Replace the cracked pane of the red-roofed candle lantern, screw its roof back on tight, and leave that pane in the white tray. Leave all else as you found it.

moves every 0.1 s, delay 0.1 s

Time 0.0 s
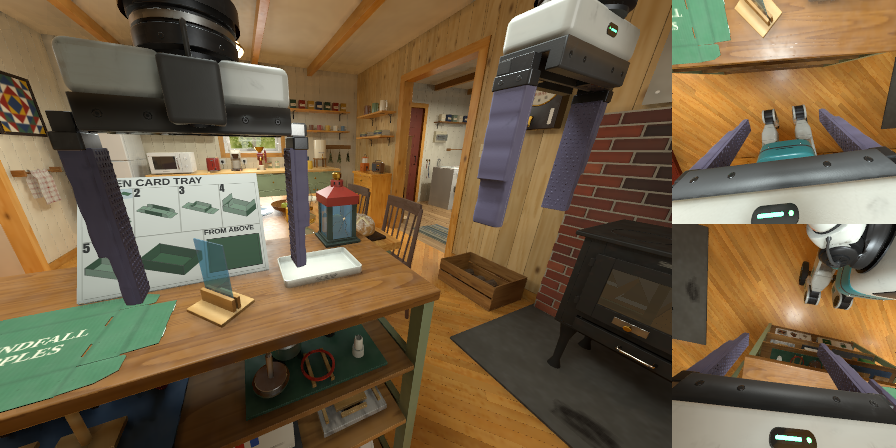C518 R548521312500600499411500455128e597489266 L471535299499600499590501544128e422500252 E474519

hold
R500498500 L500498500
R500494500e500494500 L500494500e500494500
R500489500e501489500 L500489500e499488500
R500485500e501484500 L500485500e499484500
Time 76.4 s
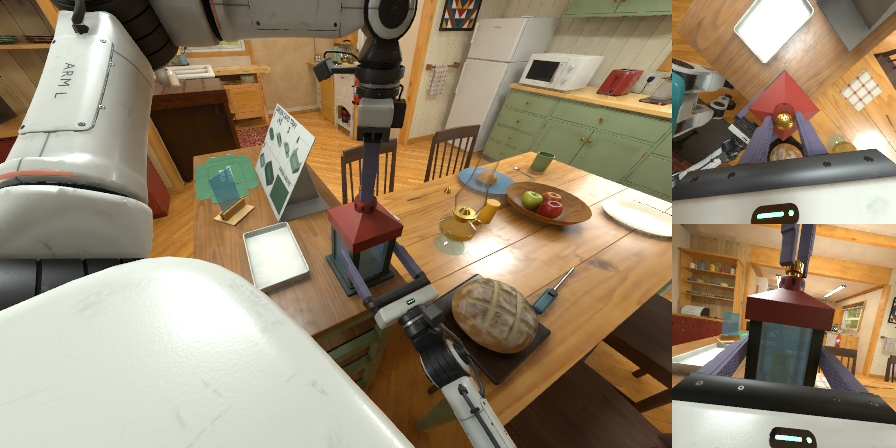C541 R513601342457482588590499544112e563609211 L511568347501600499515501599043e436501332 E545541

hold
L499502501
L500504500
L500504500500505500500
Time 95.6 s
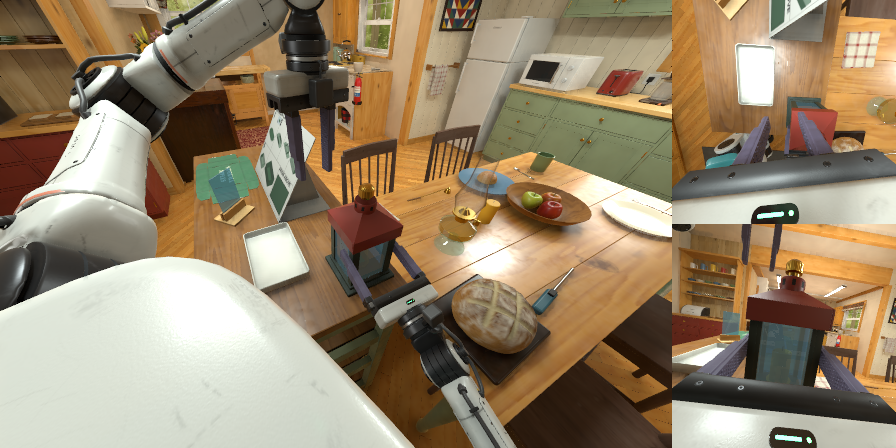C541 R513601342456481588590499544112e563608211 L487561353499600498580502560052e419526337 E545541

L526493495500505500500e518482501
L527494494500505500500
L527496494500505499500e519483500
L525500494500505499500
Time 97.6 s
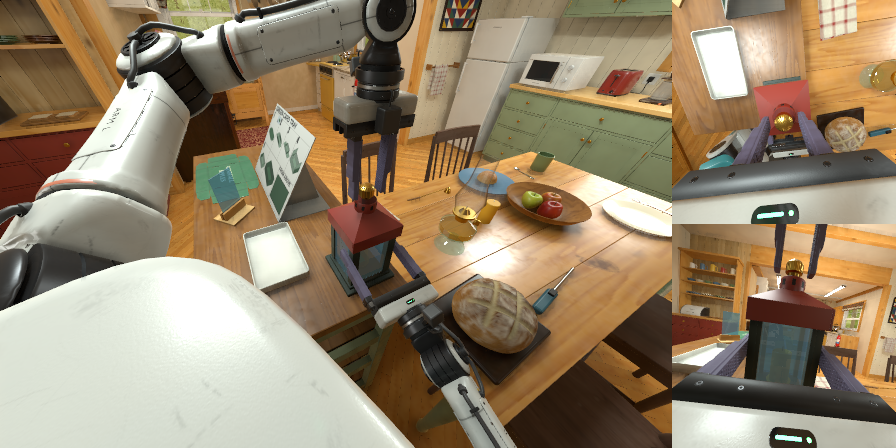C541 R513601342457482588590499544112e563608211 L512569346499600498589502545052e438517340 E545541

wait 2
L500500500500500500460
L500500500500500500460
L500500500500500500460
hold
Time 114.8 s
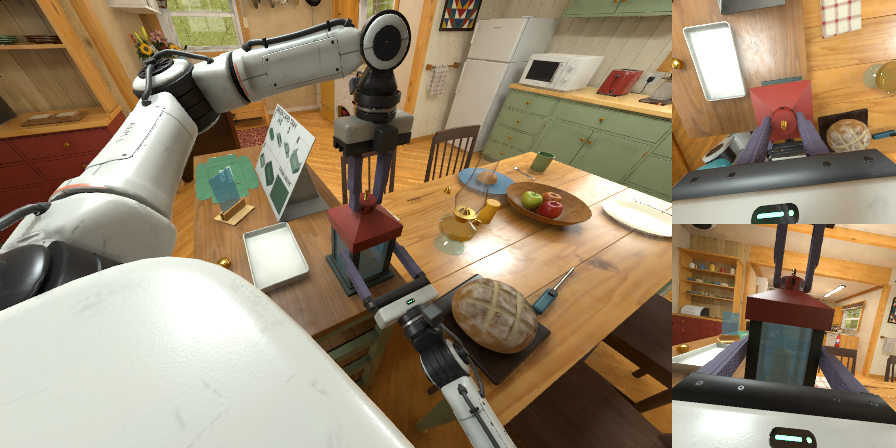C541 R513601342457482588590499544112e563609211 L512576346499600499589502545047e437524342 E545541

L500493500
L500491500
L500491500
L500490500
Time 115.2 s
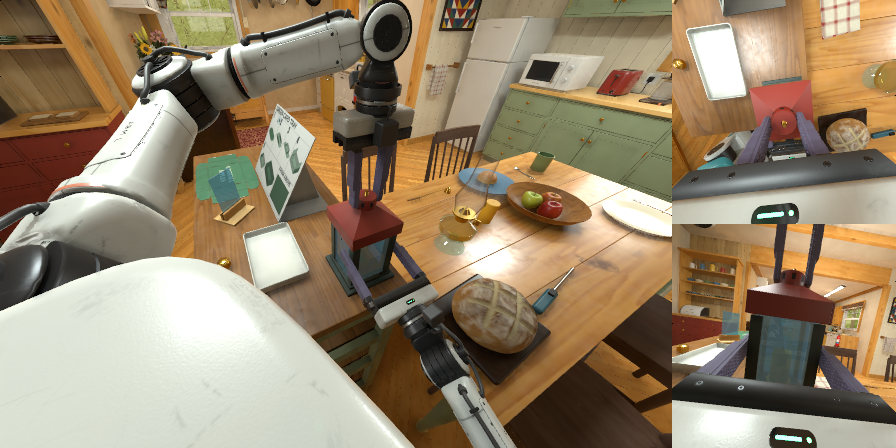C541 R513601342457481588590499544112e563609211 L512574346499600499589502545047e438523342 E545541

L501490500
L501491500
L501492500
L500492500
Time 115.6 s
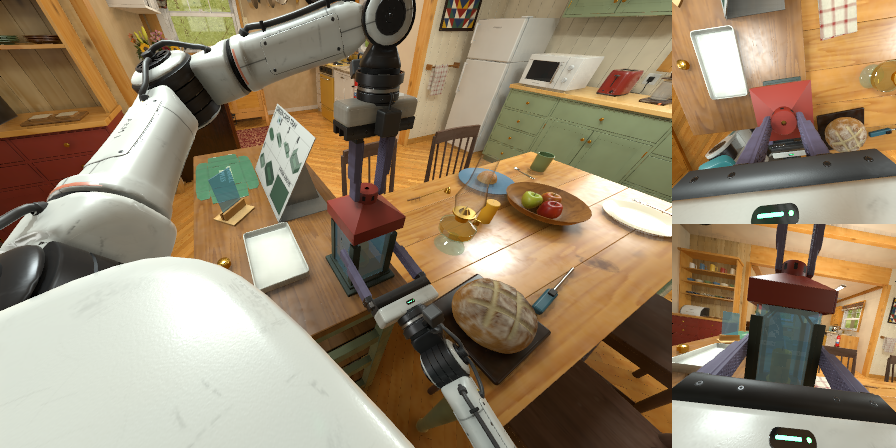C541 R513601342457481588590499544112e563609211 L512570346499600499589502545047e438522341 E545541

L500491500
L500491500
L500493500
L500495500
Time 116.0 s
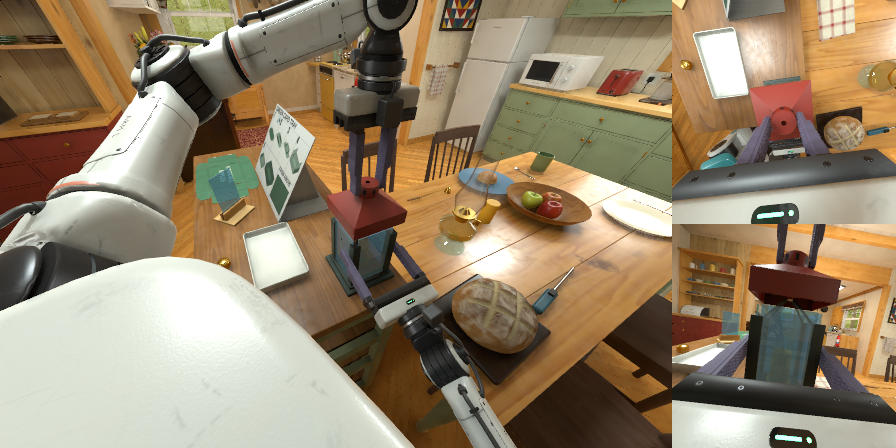C541 R513601342457481588590499544112e563609211 L512566346499600499589502545047e439520341 E545541

hold
hold
hold
L500497500
L501493500
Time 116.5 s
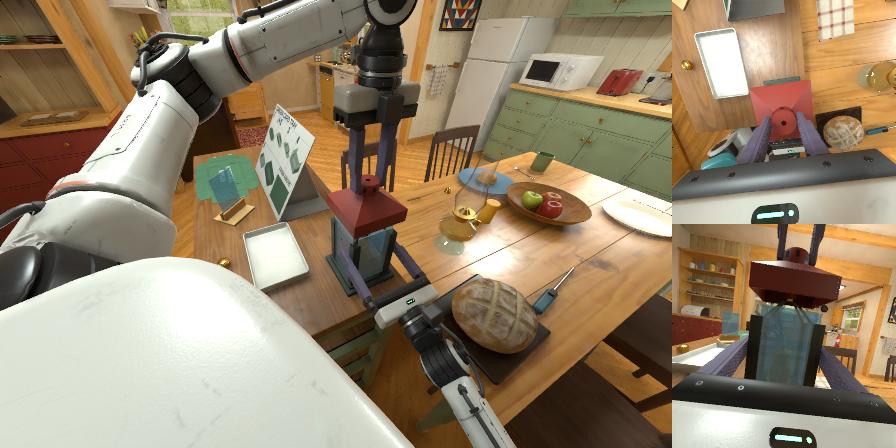C541 R513601342457481588590499544112e563609211 L512565346499600499589502545047e440520341 E545541

L500489500e501493498
L500487500
L499486500e500489496
L499486500
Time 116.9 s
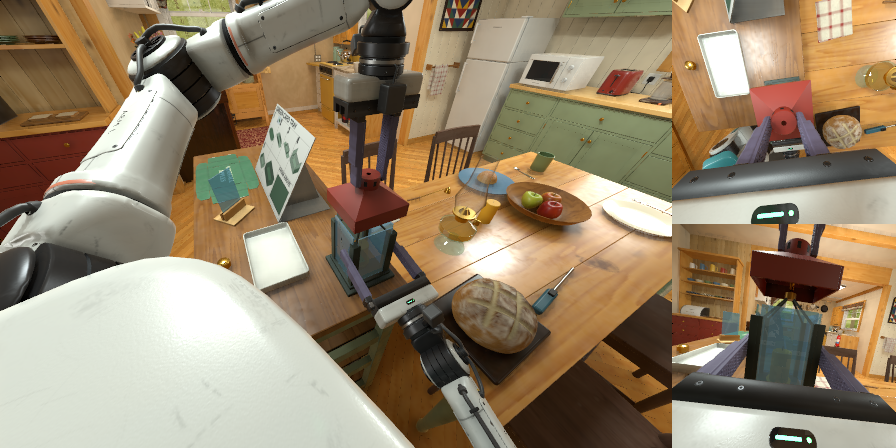C541 R513601342457481588590499544112e563609211 L512561346499600499589502545047e440517340 E545541

L500485500e501489496
L501486500
L501486500e501488496
L500487500
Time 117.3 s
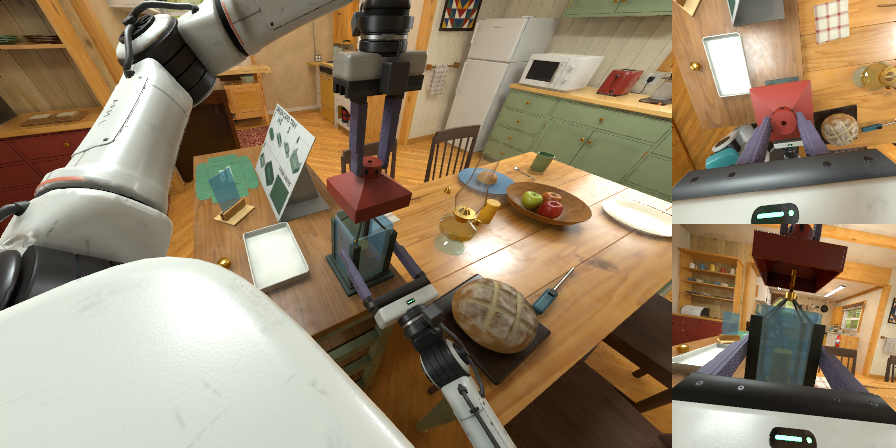C541 R513601342457481588590499544112e563609211 L512555346499600499589502545047e441513339 E545541

L499486500e500489495
L500486500
L500488500e501490495
L500492500
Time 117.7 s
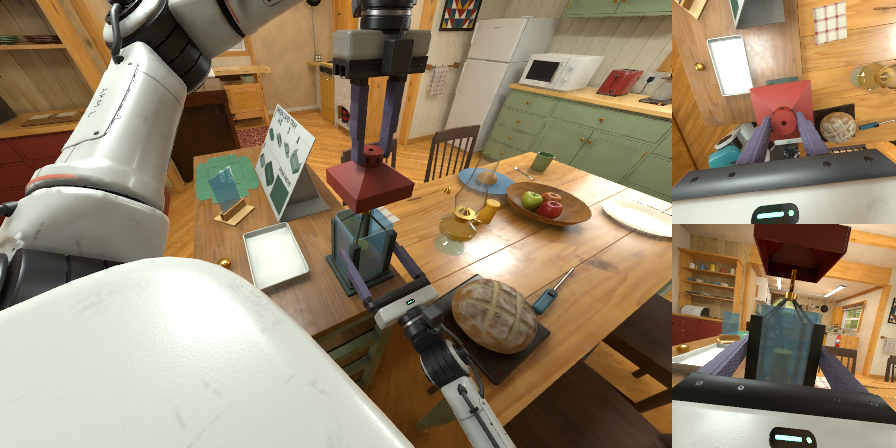C541 R513601342457481588590499544112e563609211 L512549346499600499589502545047e442508337 E545541

L500496500
hold
hold
L498499503e497496497
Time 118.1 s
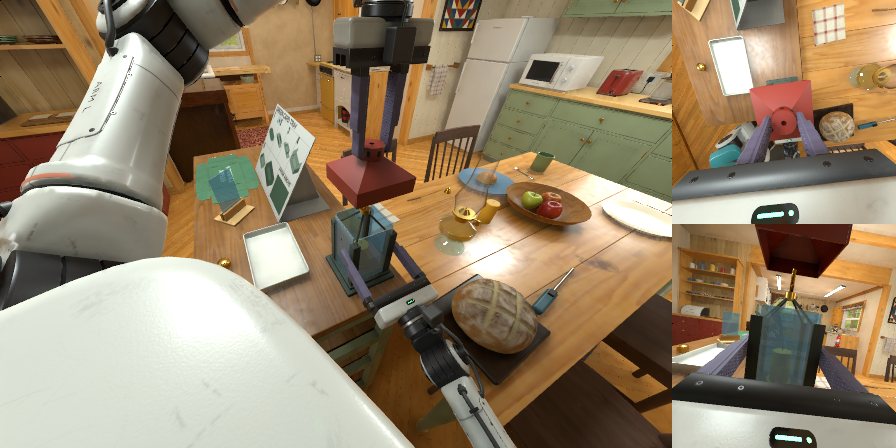C541 R513601342457481588590499544112e563609211 L512547346499600499589502545047e442506336 E545541

L497499506
L495498508e495496497
L494499510
L493498512
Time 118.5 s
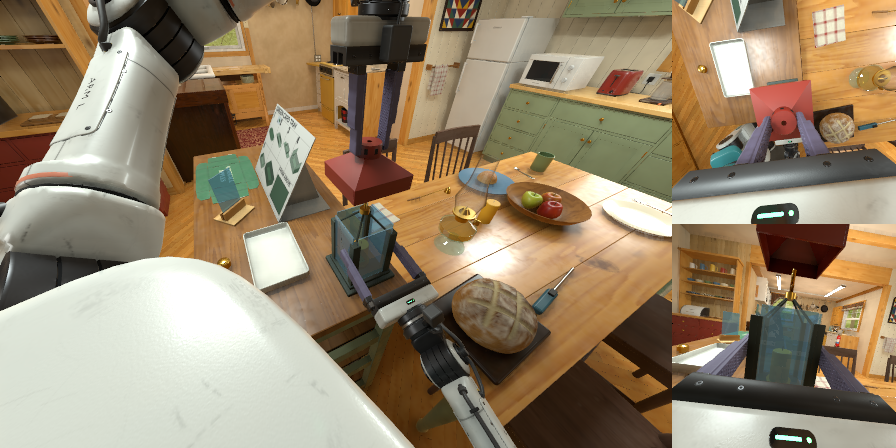C541 R513601342457481588590499544112e563609211 L511547348499600499589502545047e441505335 E545541

L492499515
L490499518e494497498
L488499520e493494496
L488499521
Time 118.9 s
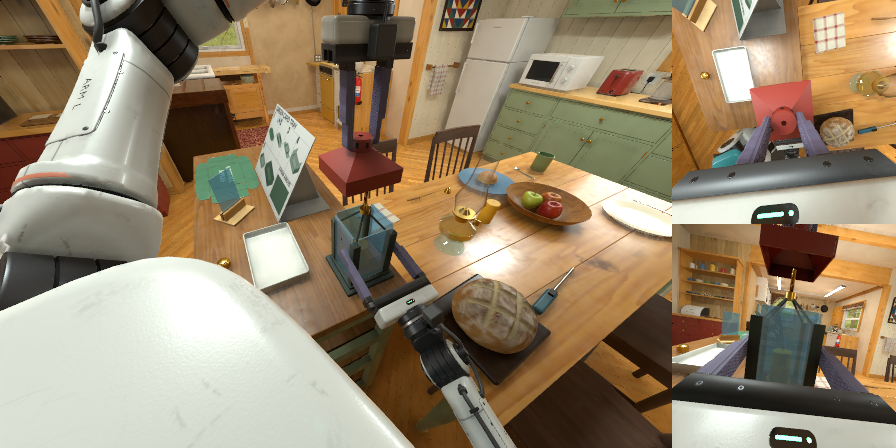C541 R513601342457481588590499544112e563609211 L507547355499600498589502545047e439505335 E545541

L488500522
L488501521
L488501521
L488503521
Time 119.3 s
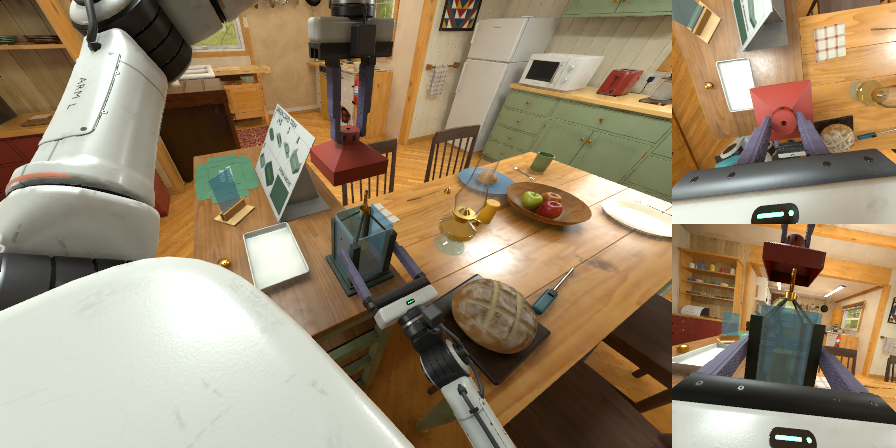C541 R513601342457481588590499544112e563609211 L501547364499600498589502545047e437506335 E545541

L487505521
L487508520e496503500
L489511518
L491513516
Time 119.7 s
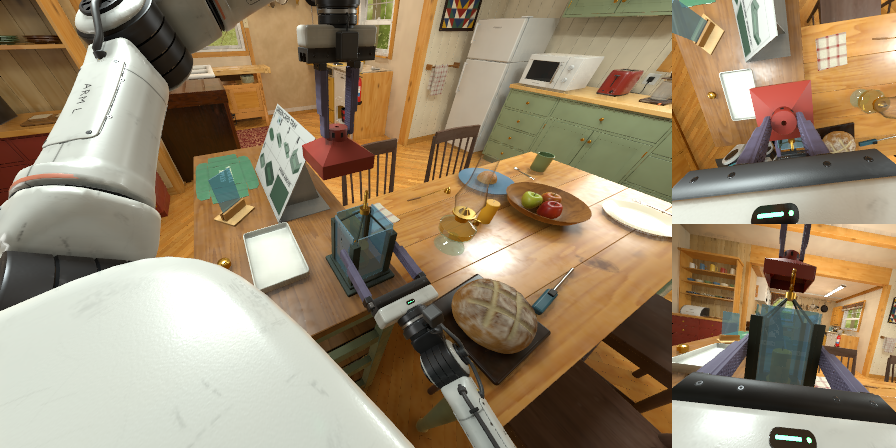C541 R513601342457481588590499544112e563609211 L496549374499600498589502545047e436507336 E545541

L492516514
L493519511
L496522509
L497523506
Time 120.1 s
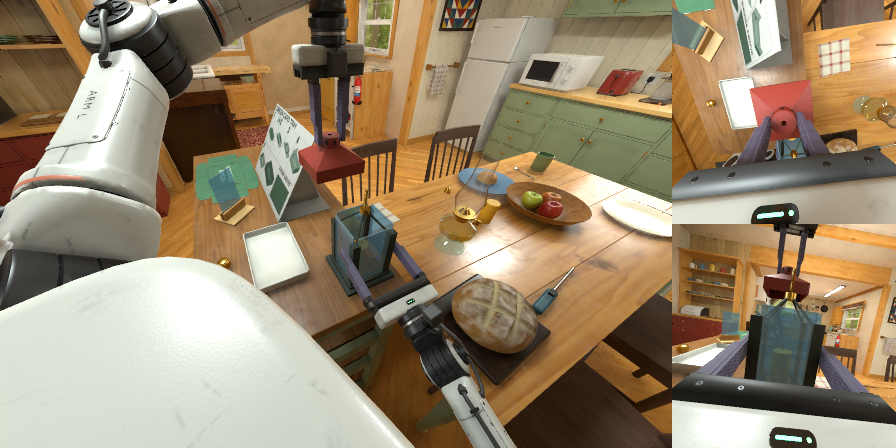C541 R513601342457482588590499544112e563609211 L492557380499600499589502545047e434511337 E545541

L497523504
L498523503
L499523503e494507501
L499524502
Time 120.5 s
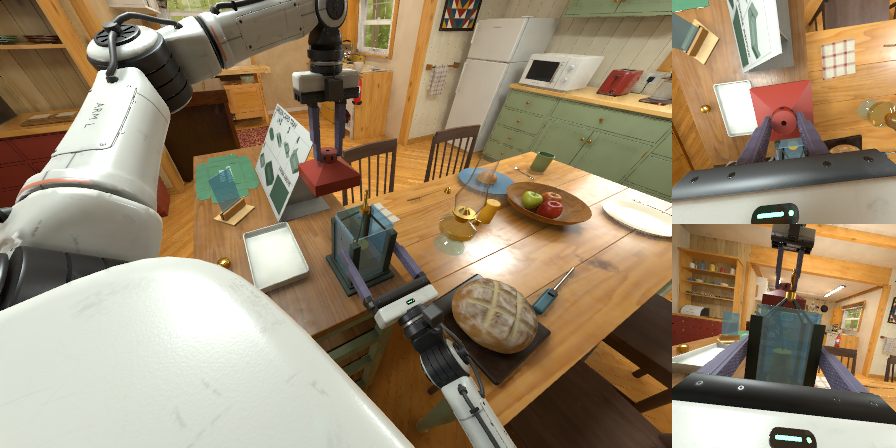C541 R513601342457482588590499544112e563609211 L491567382499600499589502545047e432516338 E545541

L499524501
L499524501
L499524501
L499524501
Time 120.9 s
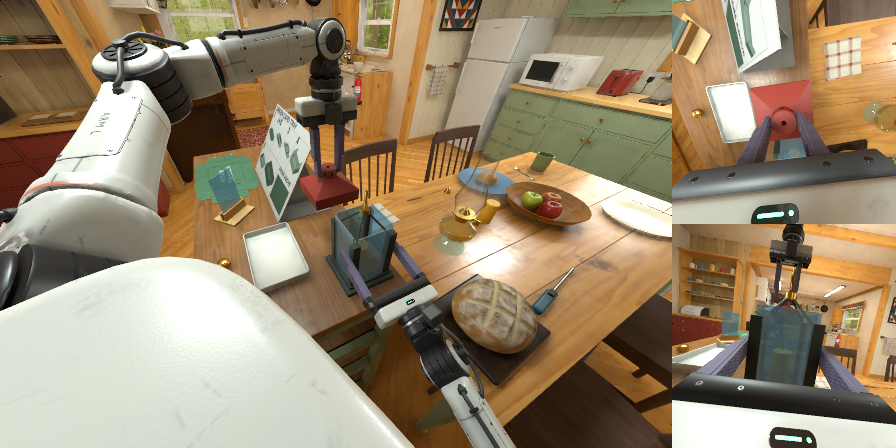C541 R513601342457482588590499544112e563609211 L491579383499600499589502545047e429520339 E545541

L499524501
L499523500
L500523500
L501523500
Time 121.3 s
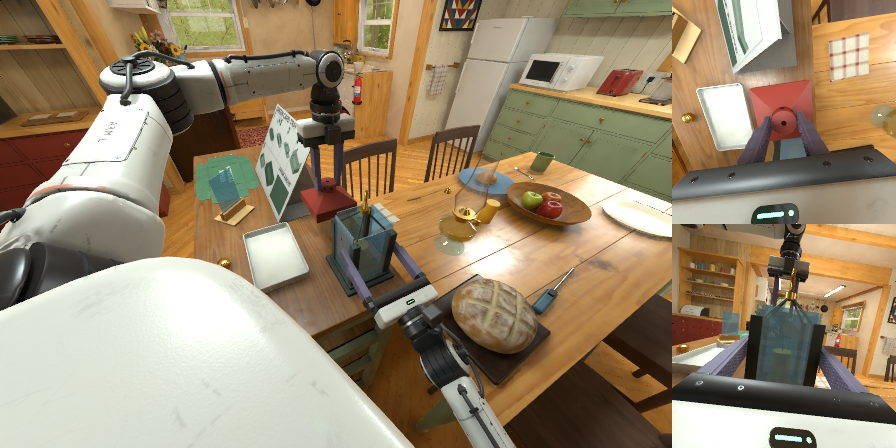C541 R513601342457481588590499544112e563609211 L490590383499600499589502545047e428524340 E545541

L500523500
L500523500
L501523500
L501521500
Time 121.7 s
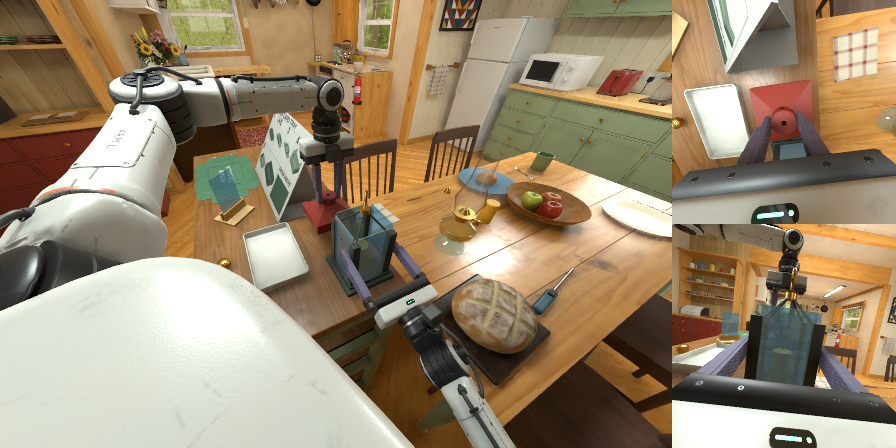C541 R513601342457482588590499544112e563609211 L490600384499600499589502545047e428528340 E545541

L500518499
L500516499
L499513499
L499509500e500500500
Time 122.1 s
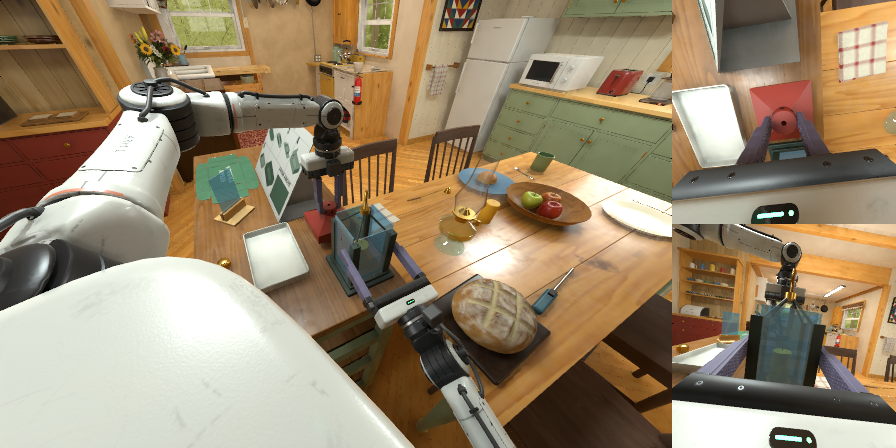C541 R513601342457482588590499544112e563609211 L491609383499600499589502545047e428531341 E545541

L500506500
L501503500
L500503500
L500503500
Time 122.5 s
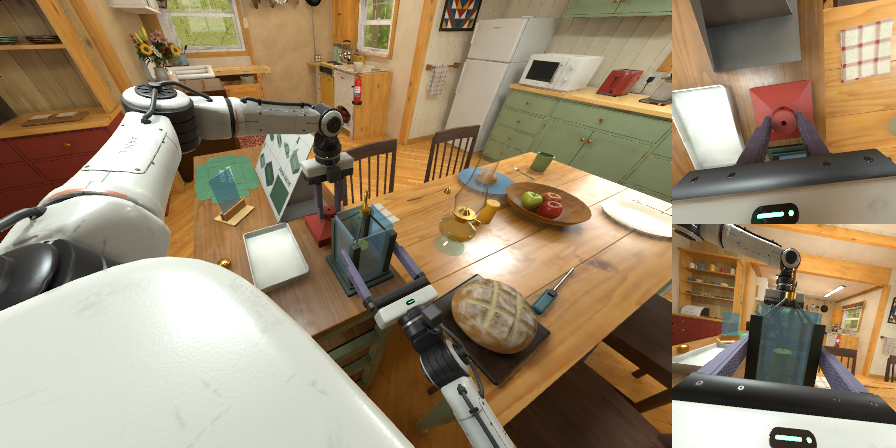C541 R513601342457481588590499544112e563609211 L491612383499600499589502545047e428531341 E545541

L500503500
L500502500
L500502500
hold
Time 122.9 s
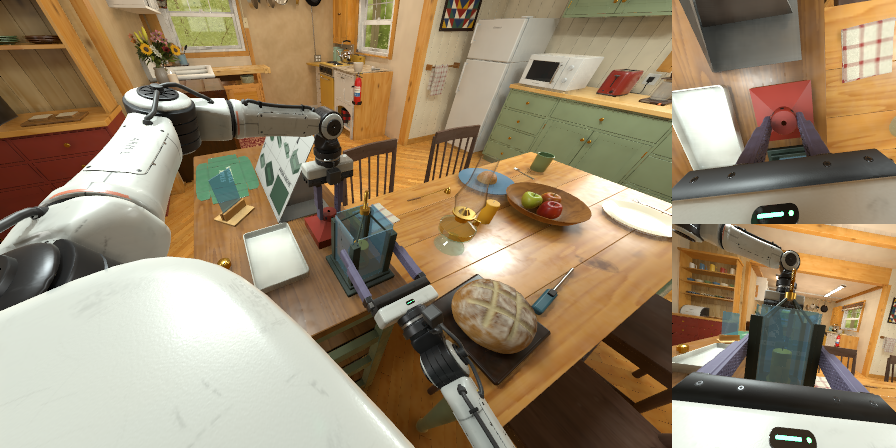C541 R513601342457481588590499544112e563609211 L491614383499600499589502545047e428532341 E545541

hold
L500502500500500500518
hold
hold
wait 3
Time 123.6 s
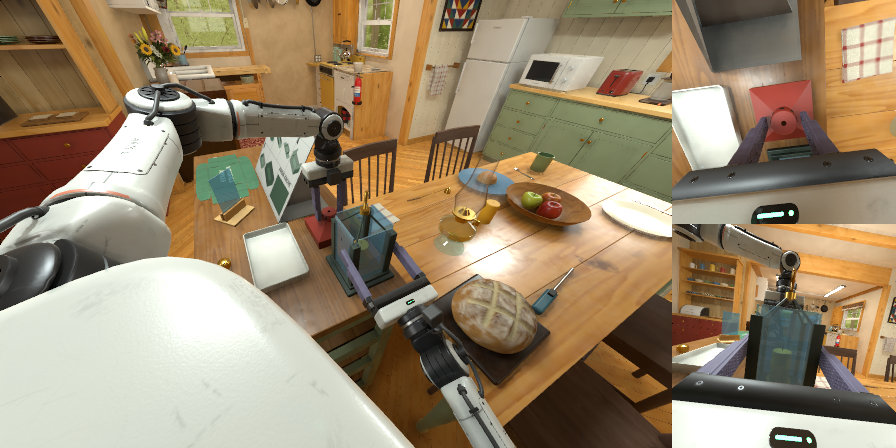C541 R513601342457482588590499544112e563609211 L491614383499600499589502545065e429532341 E545541

L500498500
L500496500
L500493500
L499490500
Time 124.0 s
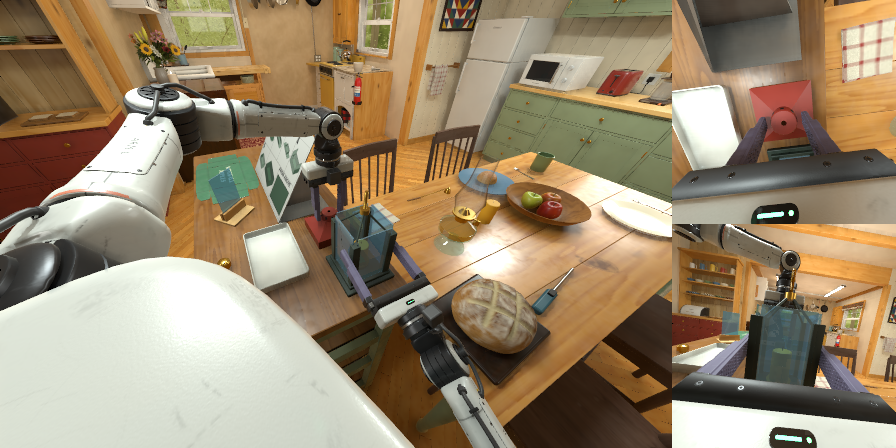C541 R513601342457482588590499544112e563609211 L491614383499600499589502545065e429531341 E545541

L499487500
L500485501
L501482500
L500480499
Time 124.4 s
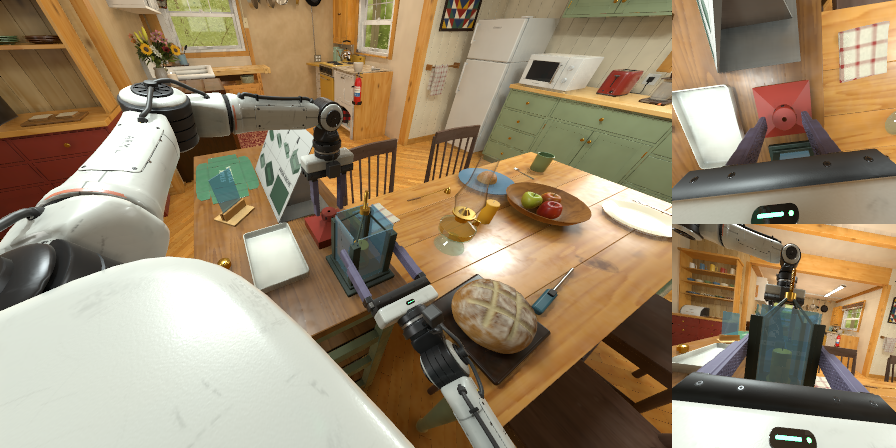C541 R513601342457481588590499544112e563609211 L490608383499600499589501545065e428530341 E545541

L500479498
L501478498e500491498
L500479497500500500460
L499479497500500500460
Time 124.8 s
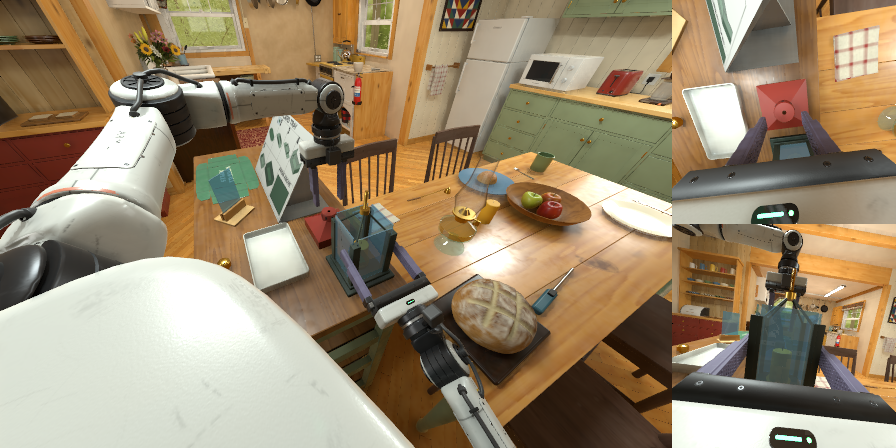C541 R513601342457482588590499544112e563609211 L491599383499600499589501545065e427527340 E545541

L499480496500500500460
L499480495500500500460
L500481492499500500477
L501482490
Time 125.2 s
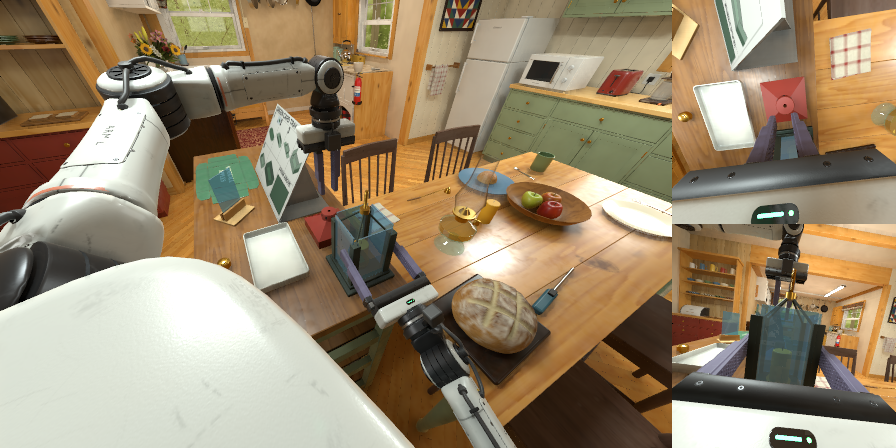C541 R513601342457482588590499544112e563609211 L490589381499600499589501545021e426525339 E545541

L501483488
L501484486
L501486485e496493497
L501487484
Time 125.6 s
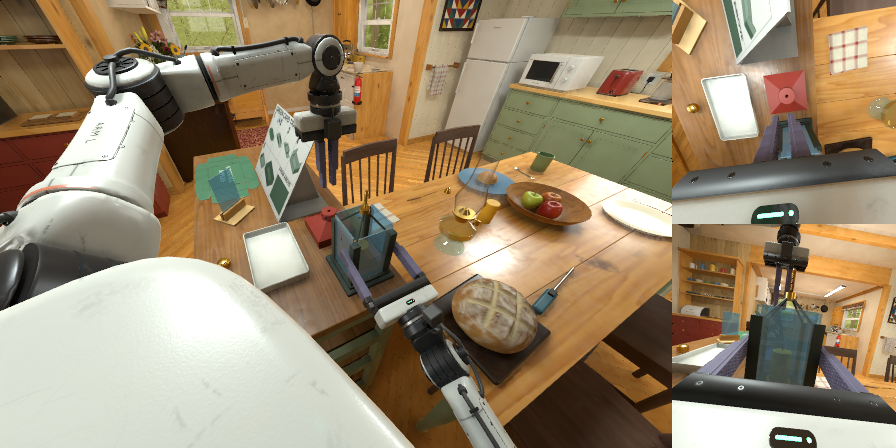C541 R513601342457481588590499544112e563609211 L491582376500600499589501545016e425523338 E545541

L502488483
L503490481
L503492480
L503494481
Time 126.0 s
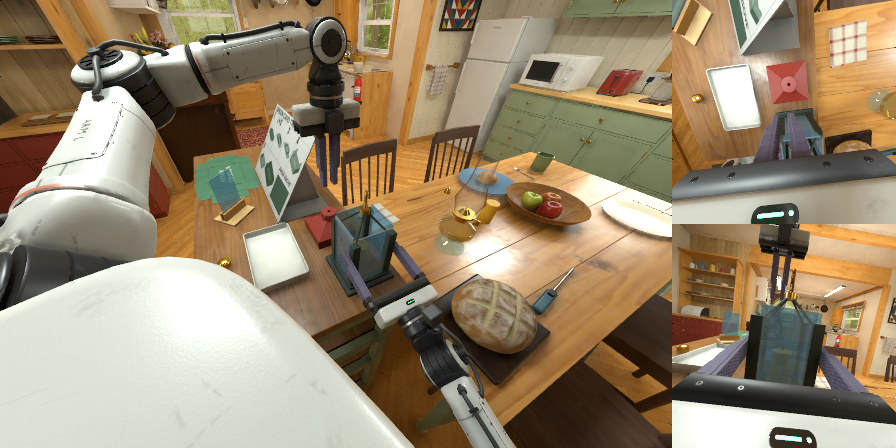C541 R513601342457481588590499544112e563609211 L492577368499600499589501545016e423521337 E545541

L504495481
L505497480
L505498479
L505499479500500500500
